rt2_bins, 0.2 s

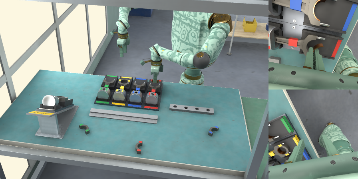R 480 -193 161, -1 0 -100, -77 -64 0, 50. L 420 109 89, -1 0 -100, -66 -75 0, 3. Base. Camera 1380 1442 1152, -43 -70 -57, -86 51 1

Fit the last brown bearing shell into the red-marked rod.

0 128 128 128 128 128 128 138 129 126 126 128 128 128 254 128 128 128
